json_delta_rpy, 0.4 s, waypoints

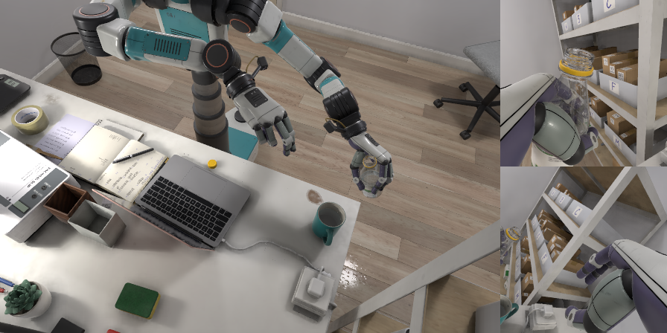R 421 446 349, 20 46 -87, 45 74 49, 42, tips 15 19 122, 23 76 123, 6 77 123, -9 32 78, -18 32 70. L 352 670 212, 60 21 -77, -11 -94 -34, 15, tips 18 -34 118, 20 -65 121, 5 -64 121, -12 -72 119, -28 -79 107. Camera 842 544 898, -52 -21 -83, -40 92 2

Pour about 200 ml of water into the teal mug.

{"right": {"position": {"x": -0.3, "y": -0.7, "z": 0.4}, "thumb": {"thumb_x": 0.1, "thumb_y": -0.2, "thumb_z": 0.0}, "index": {"index_x": 0.0, "index_y": 0.2, "index_z": 0.0}, "ring": {"ring_x": -0.1, "ring_y": -0.1, "ring_z": -0.6}, "little": {"little_x": 0.3, "little_y": 0.1, "little_z": 0.5}}, "left": {"position": {"x": 11.3, "y": -87.5, "z": 8.6}, "rotation": {"roll": -8.4, "pitch": -7.0, "yaw": -13.0}, "grip": 0.01, "thumb": {"thumb_x": 2.1, "thumb_y": -34.8, "thumb_z": -18.4}, "index": {"index_x": -0.3, "index_y": 12.2, "index_z": -2.8}, "middle": {"middle_x": 0.0, "middle_y": 7.9, "middle_z": -3.0}, "ring": {"ring_x": 0.4, "ring_y": 5.1, "ring_z": -0.9}, "little": {"little_x": 0.7, "little_y": 2.1, "little_z": -0.2}}}
